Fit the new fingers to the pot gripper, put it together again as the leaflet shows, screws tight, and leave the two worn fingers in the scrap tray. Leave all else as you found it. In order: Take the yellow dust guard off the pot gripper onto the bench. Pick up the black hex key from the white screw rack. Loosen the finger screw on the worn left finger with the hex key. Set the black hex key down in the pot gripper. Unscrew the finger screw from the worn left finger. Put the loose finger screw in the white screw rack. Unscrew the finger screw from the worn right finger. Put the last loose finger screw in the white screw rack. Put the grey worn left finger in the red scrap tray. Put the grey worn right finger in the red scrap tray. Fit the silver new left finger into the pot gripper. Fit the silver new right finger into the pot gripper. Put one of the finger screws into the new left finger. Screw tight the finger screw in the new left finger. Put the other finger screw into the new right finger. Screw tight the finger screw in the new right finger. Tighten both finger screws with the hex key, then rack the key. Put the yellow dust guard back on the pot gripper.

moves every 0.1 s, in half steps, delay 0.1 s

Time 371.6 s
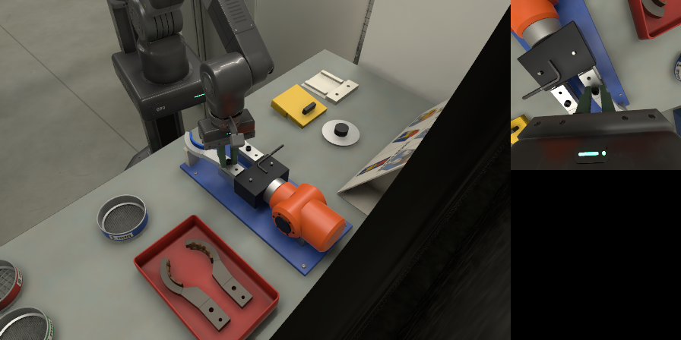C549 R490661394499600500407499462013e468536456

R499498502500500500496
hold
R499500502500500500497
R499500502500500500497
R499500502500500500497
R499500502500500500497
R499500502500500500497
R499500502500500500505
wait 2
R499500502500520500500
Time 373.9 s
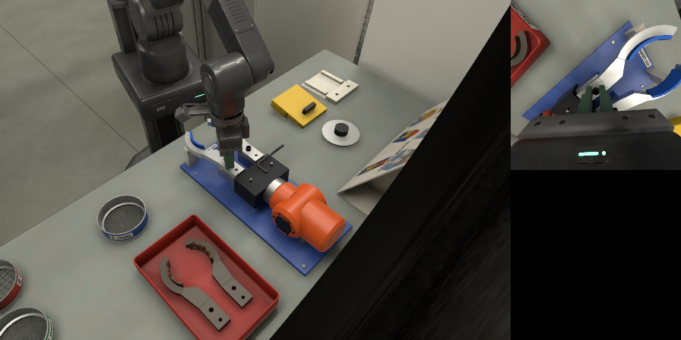C549 R490661394500600500492500600012e468536456

R499498504500604500500
R499500504500606500500
R499500504500606500500
R499500504501604498500
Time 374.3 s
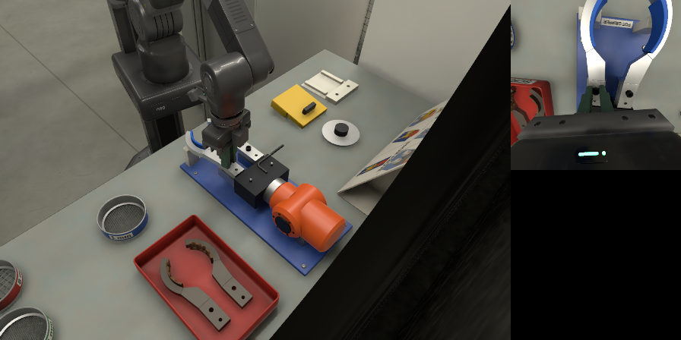C549 R490661394500600499572500570012e468536456

R499500504501604498500
R499500504500606500500
R499500504500606500500
R499500504501604498500
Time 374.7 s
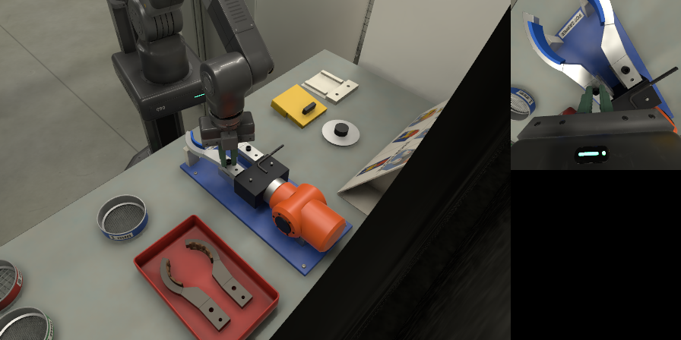C549 R490661395500600499600500509012e468536456

R499500504501604498500
R497500503500604500500
R499502504500604500500
R499502504500606500500
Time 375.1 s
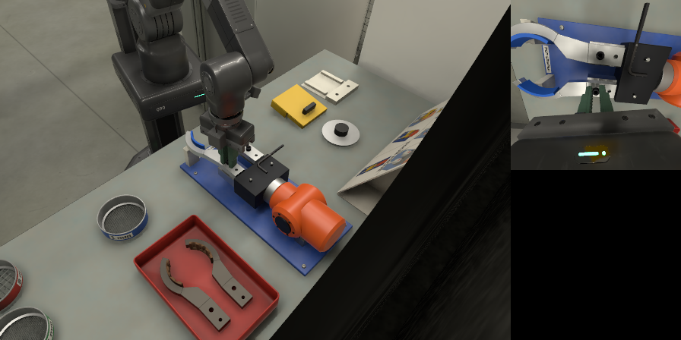C549 R490661395500600499577499437012e468536456

R499502504501606498500
R499502504501606498500
R497502503500606500500
R497502503500604500500
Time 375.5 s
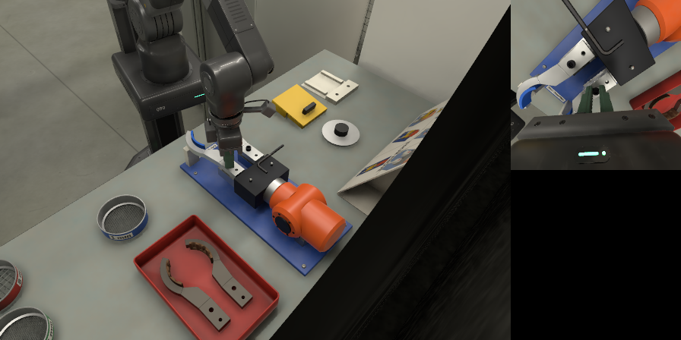C549 R490661395500600499510499400012e468536456

R499502504500600500500
R499502504500584500500
R499502504500560500500
R499502504500532500500
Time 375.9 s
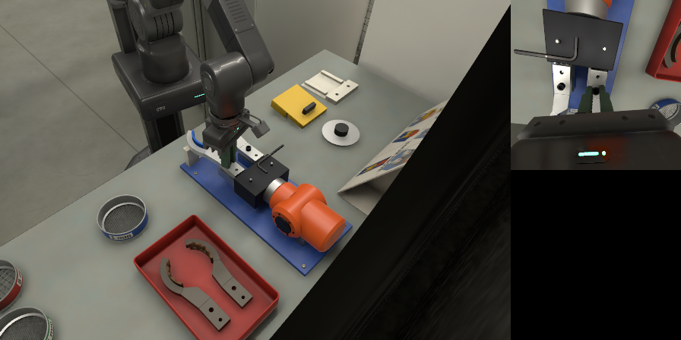C549 R490661394499600499442499419012e468536456

hold
hold
R499502504502500501515
R499502504502500501508
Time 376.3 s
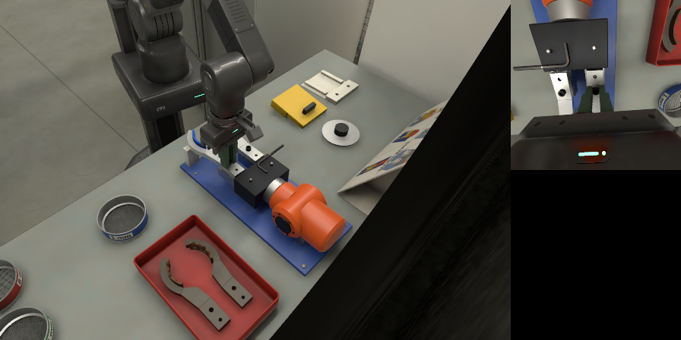C549 R490661394499600499431499428012e468536456

hold
hold
R499502502
R499502502500498500496
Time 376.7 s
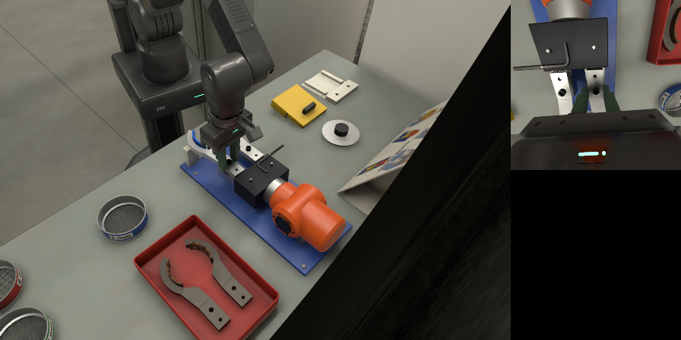C549 R490661395499600500431499428027e468536456

hold
hold
R498502501500500500497
hold
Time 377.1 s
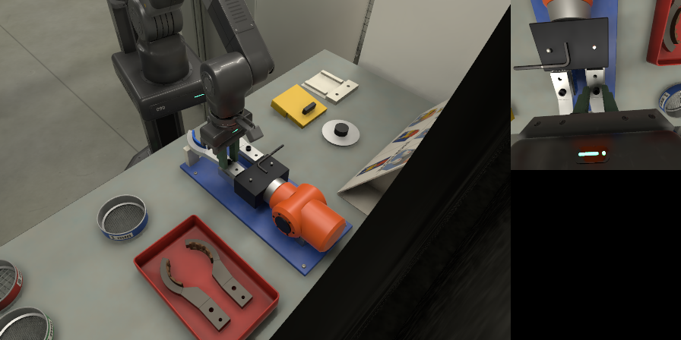C549 R490661395499600500431499428023e468536456

hold
R499502502500478500500
R499502502500452500500
R499502502500424500500
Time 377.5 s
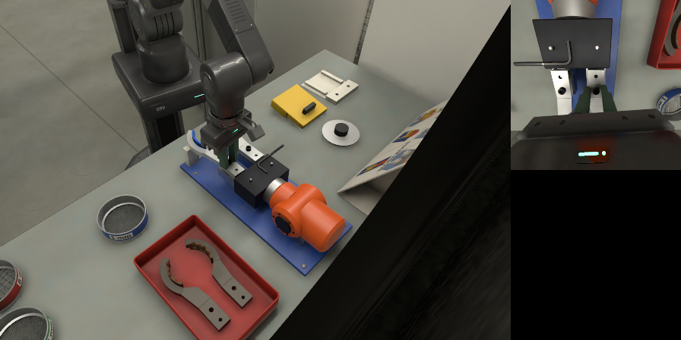C549 R490661395500600500439500421020e468536456

R500502500500406500500
R500502500500396500500
R499502502500394500500
R499502502500394500500
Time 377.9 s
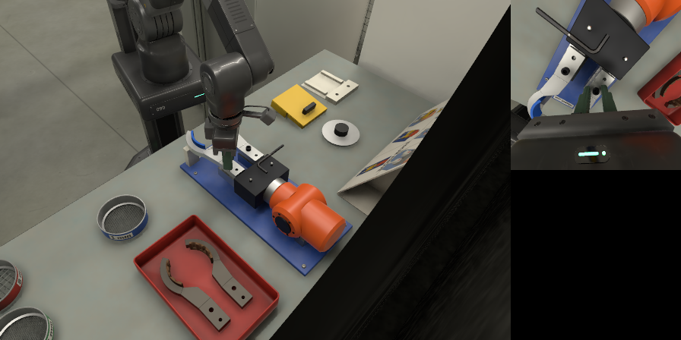C549 R490661395500600500504500400020e468536456

R498502501500396500500
R499502502500396500500
R499502502500394500500
R498500501500394500500
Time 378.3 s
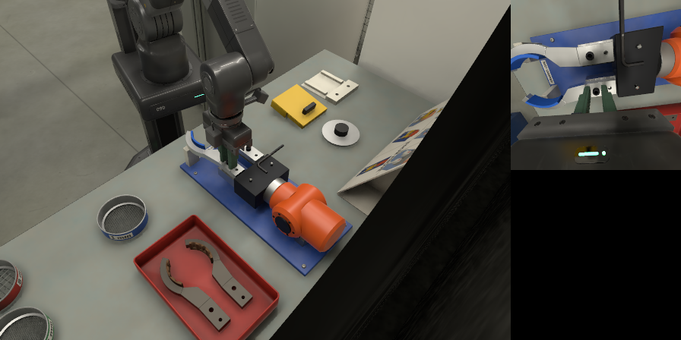C549 R490661395500600500579500439020e468536456

R498500501500394500500
R500502500500394500500
R500500500500394500500
R499500502500396500500
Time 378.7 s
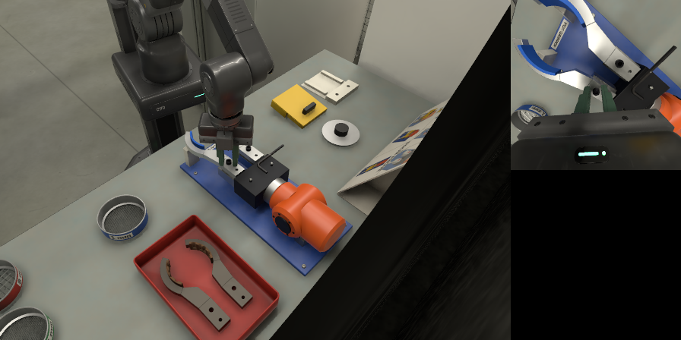C549 R490661395500600500600500503020e468536456

R499500502500396500500
R499500502500394500500
R500502500500394500500
R500500500500394500500
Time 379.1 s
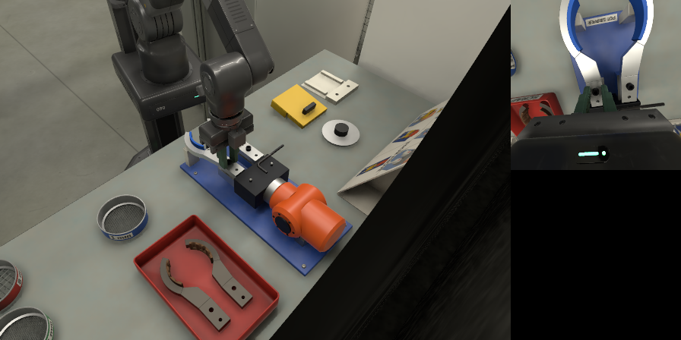C549 R490661395500600500569500573020e468536456

R499500502500396500500
R499500502500396500500
R499500502500394500500
R499500502500394500500
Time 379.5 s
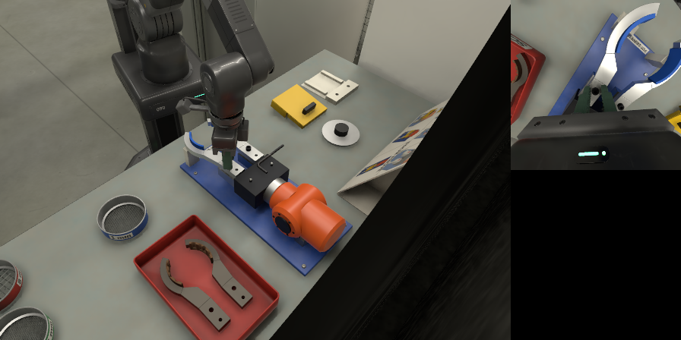C549 R490661394500600500498500600020e468536456

R499500502500394500500
R498500501500396500500
R498500501500396500500
R499500504500394500500
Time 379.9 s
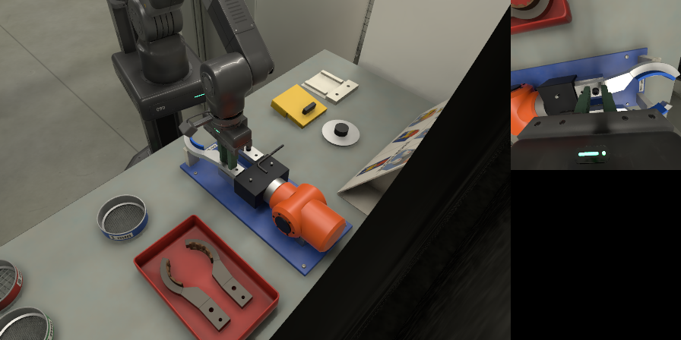C549 R490661394500600500428499570020e468536456

R501500504500394500500
R499500502500396500500
R498498501500398500500
R498498501500416500500
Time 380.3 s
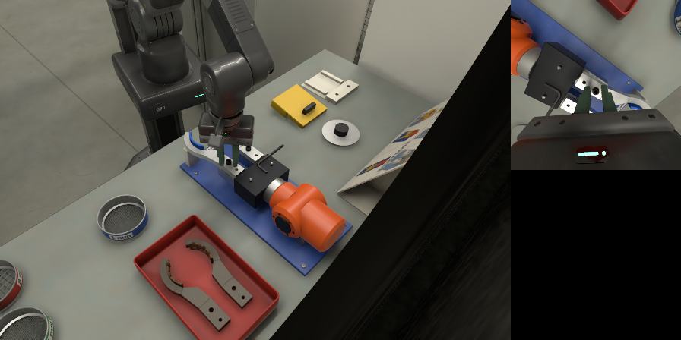C549 R490661394499600500400499499020e468536456

R499500502500440500500
R499500502500468500500
hold
hold
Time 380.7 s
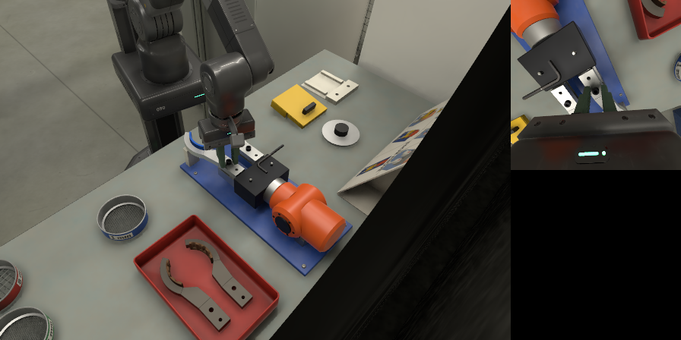C549 R490661394499600500408499462020e468536456

R499500502500500500496
hold
R499500502500500500496
hold
R499500502500500500496
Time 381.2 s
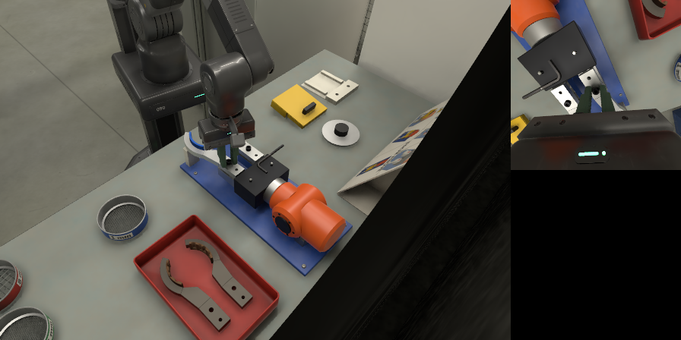C549 R490661394499600500408499462016e468536456

hold
R499500502500500500497
hold
R499500502500500500497
R499500502500500500497
R499500502500500500497
R499500502500500500497
R499500502500500500497
R499500502500504500497
R499500502500522500497
R499500502500546500505
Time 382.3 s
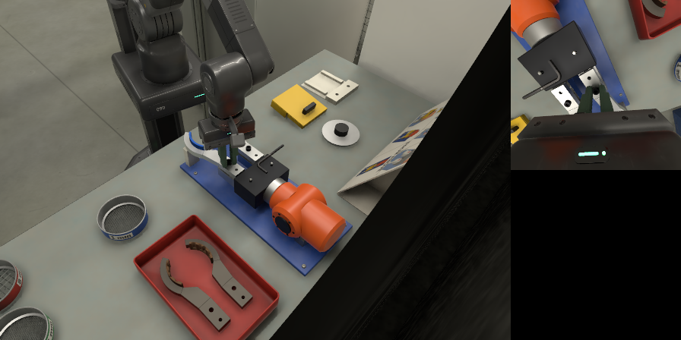C549 R490661394499600500407499463012e468536456

R499500502500572500500
R499500502500594500500
R498500501498604499500
R498500501498604499500
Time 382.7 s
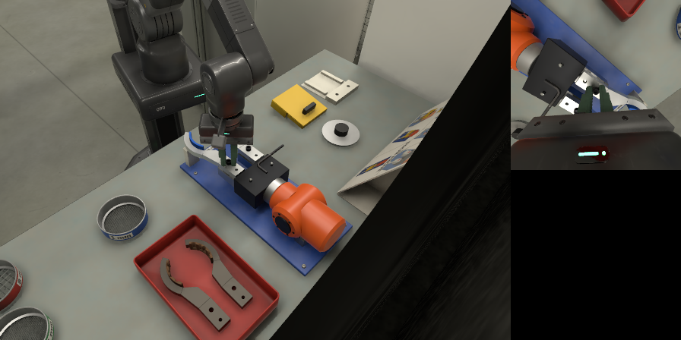C549 R490661394500600500401499512012e468536456

R498500501500604500500
R498500501500606500500
R498500501500606500500
R497500503500604500500
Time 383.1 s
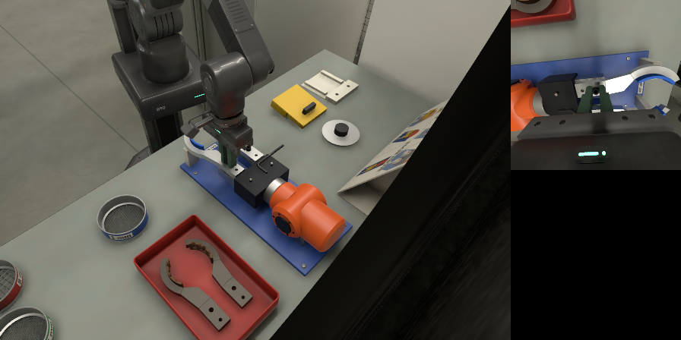C549 R490661394500600500438500578012e468536456

R497500503500604500500
R497500503500606500500
R497500503500606500500
R497500503500604500500
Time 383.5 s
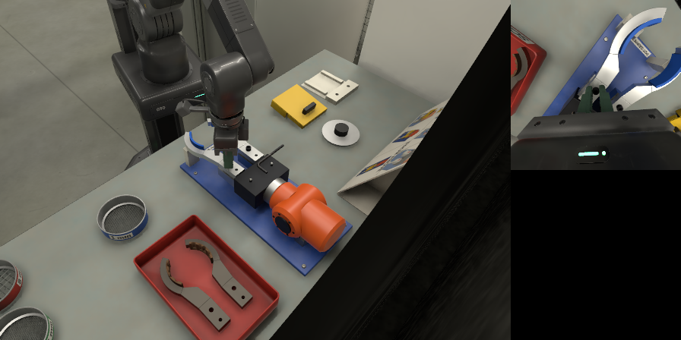C549 R490661394500600500511500599012e468536456

R497500503500604500500
R499500504501604498500
R499500504501606498500
R497500503500606500500
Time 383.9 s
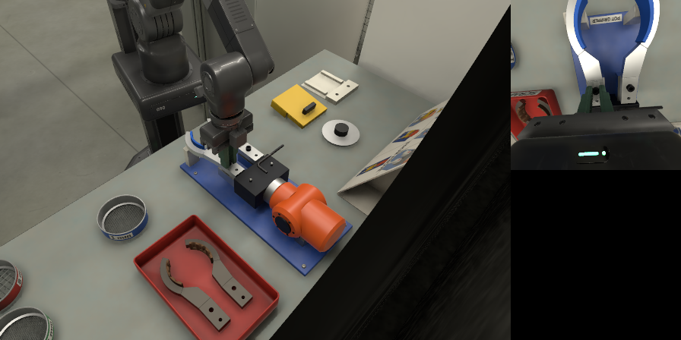C549 R490661394500600499578500563012e468536456

R497500503502604501500
R499500504502604501500
R499500504500606500500
R499502504500606500500
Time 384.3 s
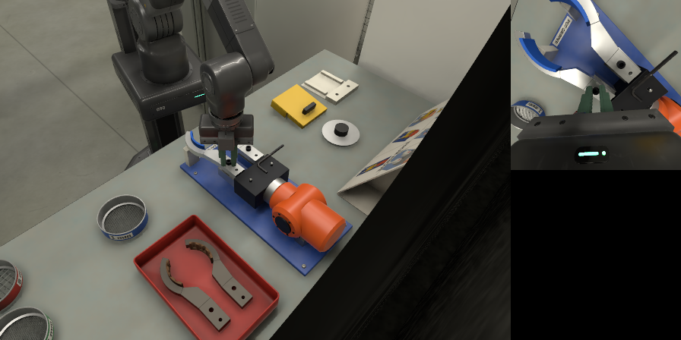C549 R490661395500600500599500490012e468536456

R499502502500604500500
R499502504501604498500
R499502504500606500500
R497502503500606500500
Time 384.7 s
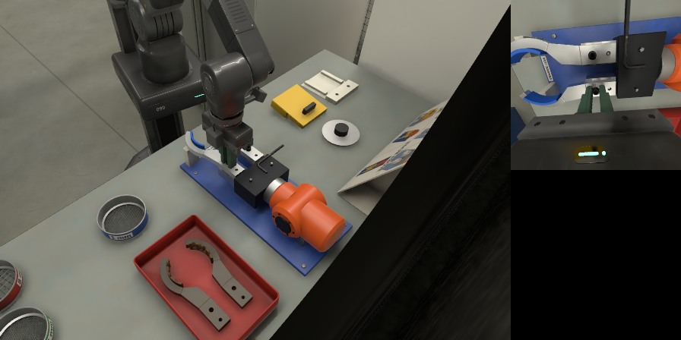C549 R490661395500600499563500423012e468536456

R497502503500604500500
R497502503500604500500
R499502504500606500500
R499502504500602500500
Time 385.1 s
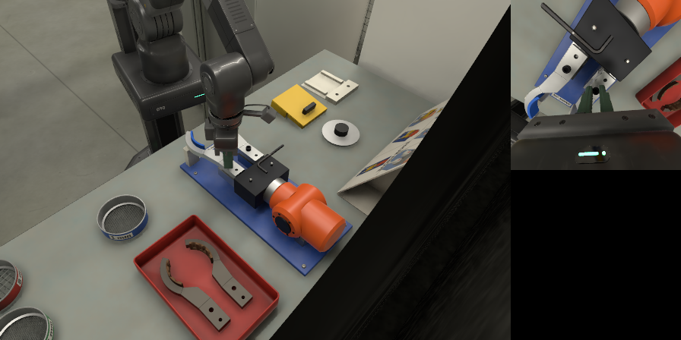C549 R490661394500600500491500400012e468536456

R499502504500584500500
R499502504500560500500
R499502504500532500500
hold
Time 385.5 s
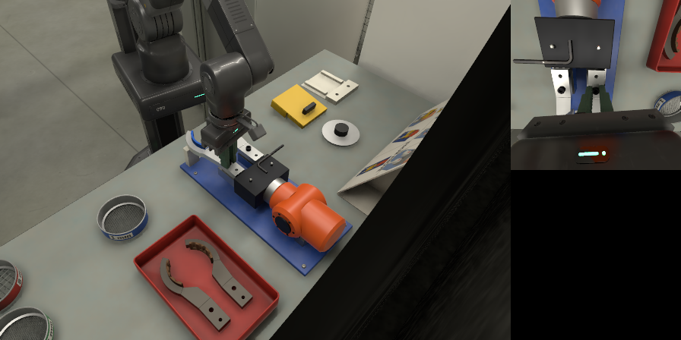C549 R490661394500600500435499424012e468536456

R499502504500502500500
hold
hold
R499502504500498500515
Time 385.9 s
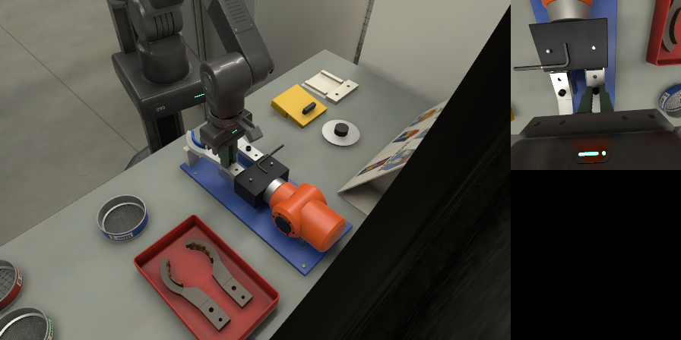C549 R490661394500600499431499428012e468536456

R499502504500498500508
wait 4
R499502502500500500500
hold
hold
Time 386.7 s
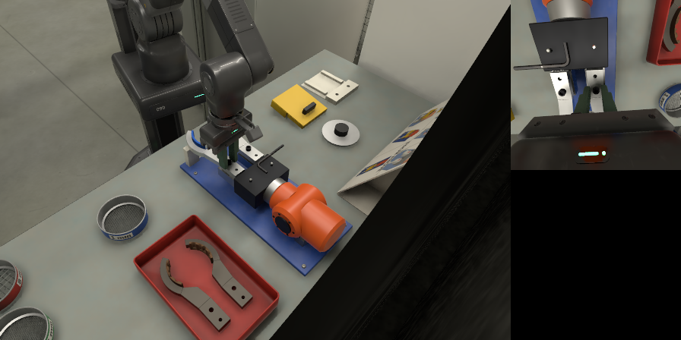C549 R490661395500600500431499428020e468536456

R499502502500478500500
R499502502500452500500
R498502501500424500500
R498502501500404500500
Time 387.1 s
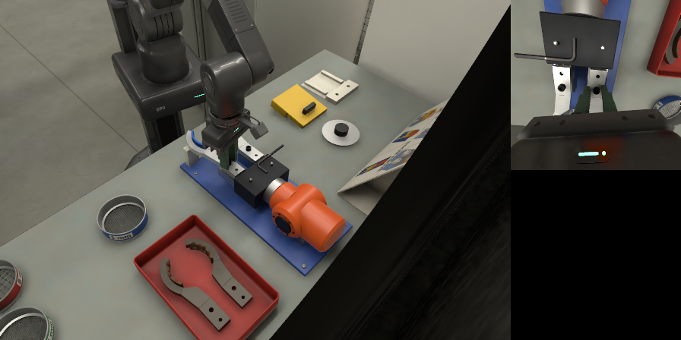C549 R490661395500600500449500414020e468536456

R498502501500396500500
R499500502500396500500
R502500501500396500500
R502502501500394500500
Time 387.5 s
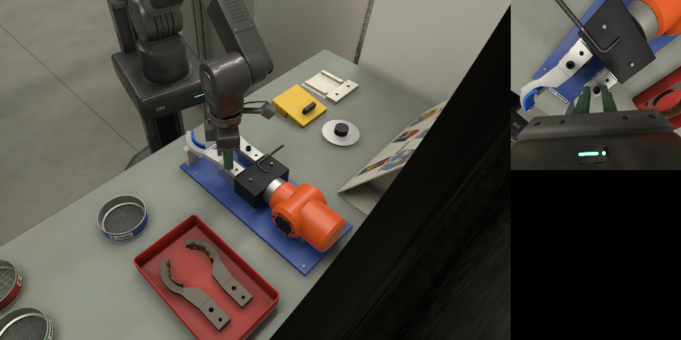C549 R490661395500600500523500403020e468536456

R499500502500394500500
R498500501500394500500
R498500501500394500500
R499500502500396500500
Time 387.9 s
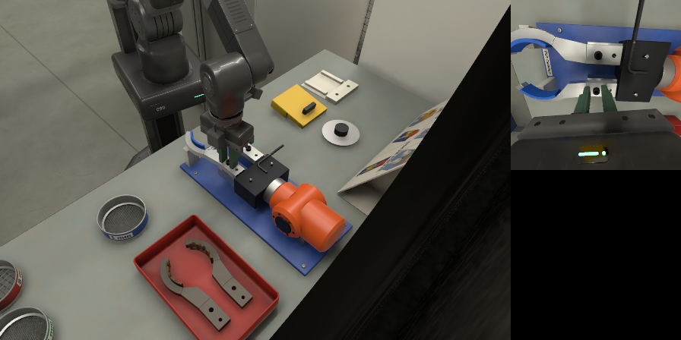C549 R490661395500600500585500447020e468536456

R499500502500396500500
R499500502500394500500
R498500499500394500500
R500502500500396500500
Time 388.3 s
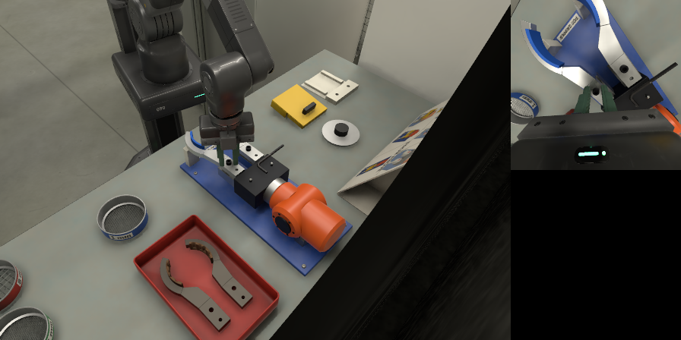C549 R490661395500600500597500522020e468536456

R499500502500396500500
R499500502500394500500
R500500500500394500500
R499500502500396500500
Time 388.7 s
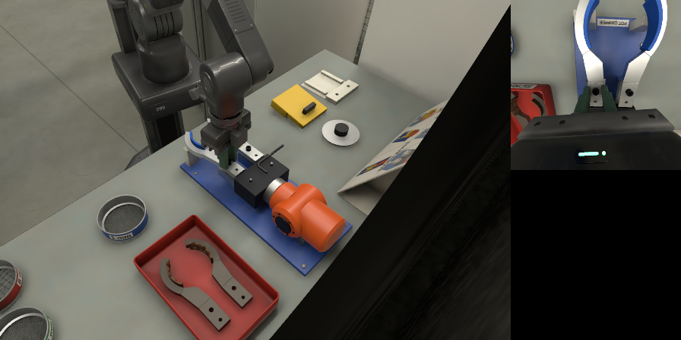C549 R490661395500600500553500585020e468536456

R499500502500396500500
R501500502500394500500
R502500501500394500500
R499500502500396500500
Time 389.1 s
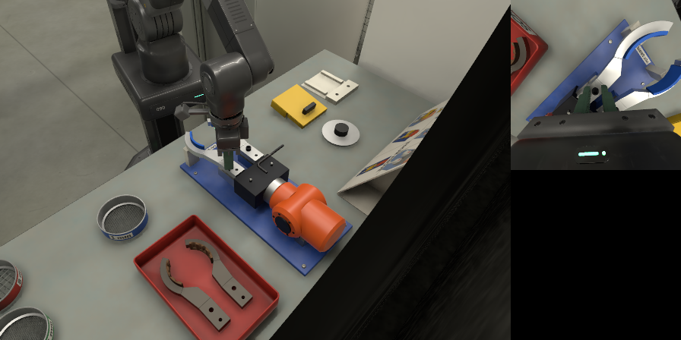C549 R490661394500600500478500598020e468536456

R499500502500396500500
R499500502500394500500
R499500502500394500500
R499500504500394500500
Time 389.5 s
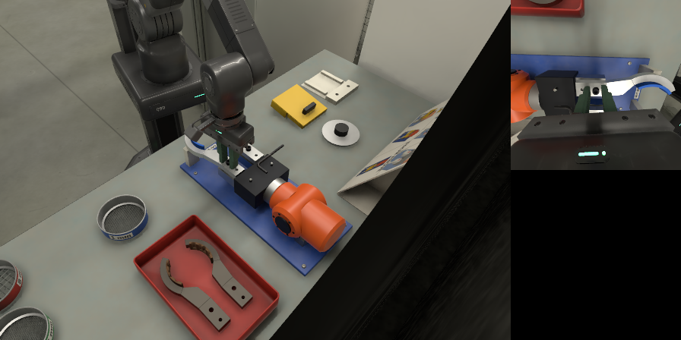C549 R490661394499600500416499554020e468536456

R499500504500396500500
R499500502500400500500
R498500501500416500500
R498500501500438500500
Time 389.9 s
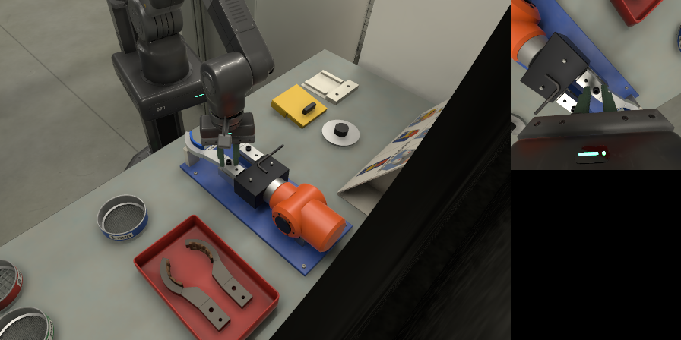C549 R490661394500600500402499482020e468536456

R498500501500468500500
R499500502500490500500
hold
hold
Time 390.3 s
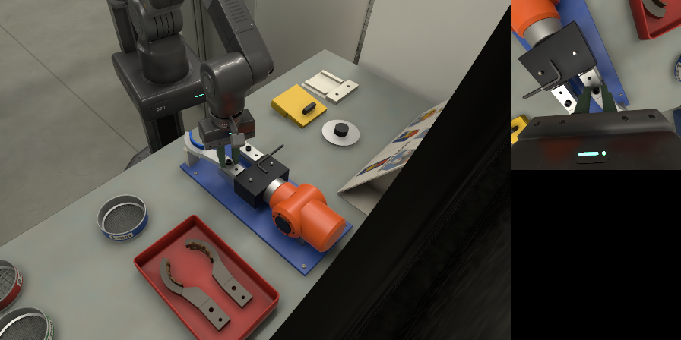C549 R490661395500600500408500462020e468536456

R498500501500500500496
hold
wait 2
R499500502500500500496
hold
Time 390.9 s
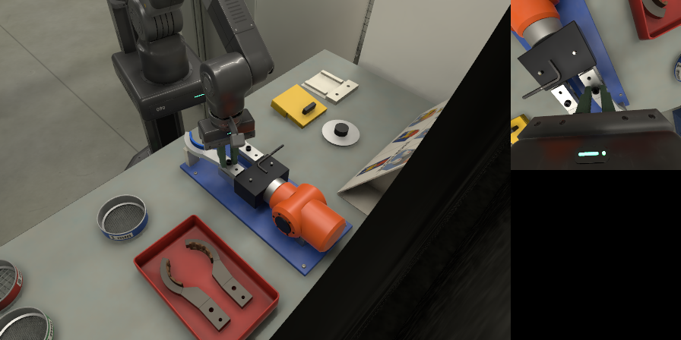C549 R490661394500600500408500462013e468536456

R499500502500500500497
hold
R499500502500502500497
R499500502500502500497
R499500502500500500497
R499500502500500500497
R499500502500500500497
R499500502500512500497
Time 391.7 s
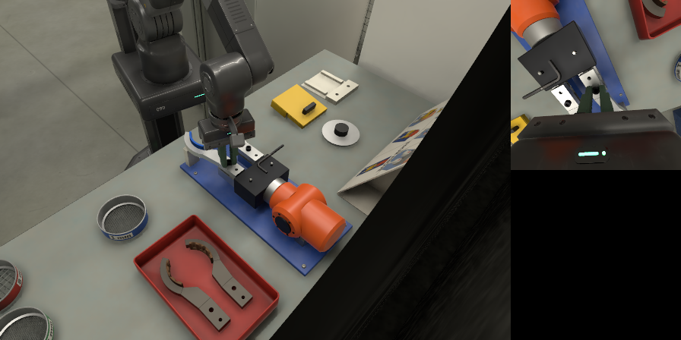C549 R490661394500600500407500462013e468536456

R499500502500532500497
R499500502500558500505
R499500502500584500500
R499500502500600500500
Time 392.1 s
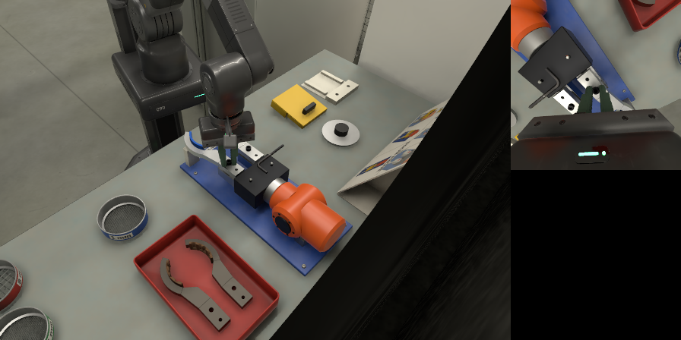C549 R490661394500600500401500485012e468536456

R498500501500606500500
R498500501500606500500
R498500501500606500500
R498500501500606500500
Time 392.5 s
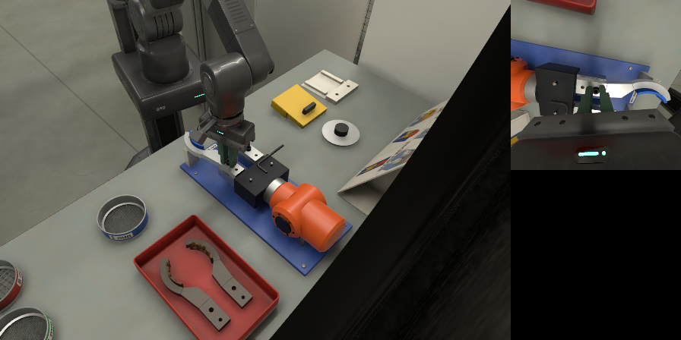C549 R490661394500600500424500565012e468536456

R497500503500604500500
R497500503500604500500
R497500503500606500500
R497500503500606500500
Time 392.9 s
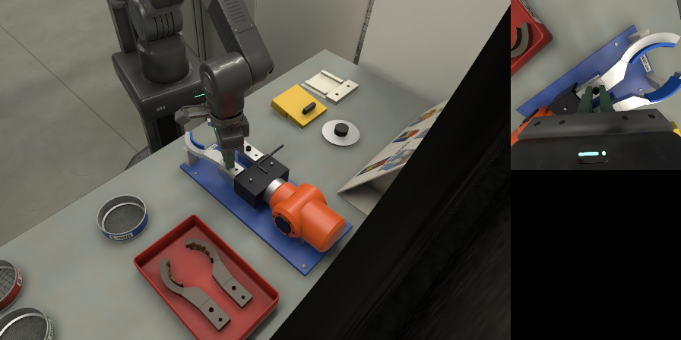C549 R490661394500600500482500598012e468536456

R497500503502606501500
R499500504502606501500
R499500504500606500500
R499500502500594500500
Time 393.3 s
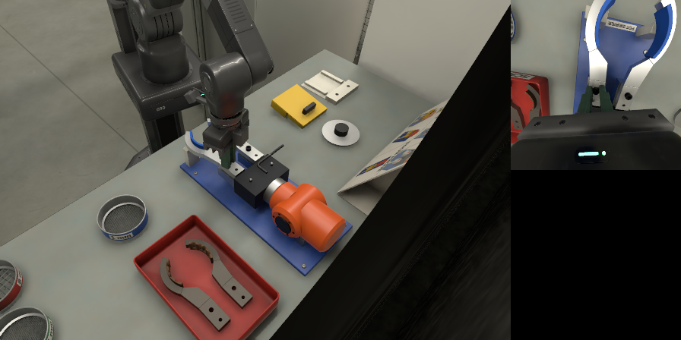C549 R490661394500600500558500582012e468536456

R499500502500572500500
R499500502500546500500
R499500502500520500500
hold
